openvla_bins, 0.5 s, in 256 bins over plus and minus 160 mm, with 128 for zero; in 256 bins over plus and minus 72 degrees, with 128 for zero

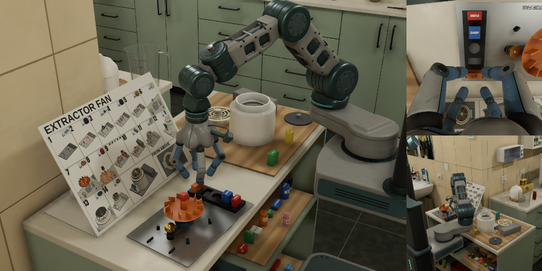R -14 97 1347, 1 88 48, -99 9 -14, 44, tips 0 -32 158, 32 0 157, 0 31 158, -32 0 157. Base. Camera 797, -1 -88 -47

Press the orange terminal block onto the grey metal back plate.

128 126 127 128 128 128 67 128 130 128 126 128 128 128 126 128 130 128 128 128 128 128
